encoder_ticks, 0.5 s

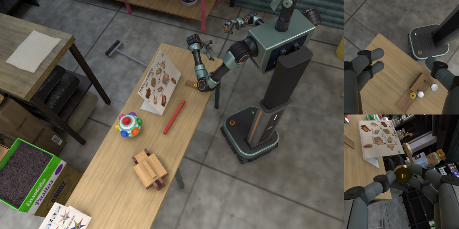R joints 29 -2 48 89 -89 -80, 557 12 280, 0 100 1, 39 -1 92, 18, tips 0 -17 145, 12 19 146, -12 17 146. L joints 4 34 114 73 -108 13, 391 236 290, -10 -54 -84, -97 24 -4, 65, tips 0 47 146, 12 -35 147, -12 -36 147. Torso joints 893. Base. Camera -723 888 1845, 46 -11 -88, -42 -90 -11
2380,2030,2598,3063,1035,1139,18,0,-17,145,12,19,146,-12,17,146,2097,2439,3346,2878,822,2191,65,0,47,146,12,-35,147,-12,-36,147,893,0,0,2048

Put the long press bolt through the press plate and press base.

2381,2030,2597,3063,1036,1139,4,0,6,133,12,-3,137,-12,-1,138,1866,2495,3498,2552,871,1827,48,0,35,145,12,-26,146,-12,-27,146,893,0,0,2048
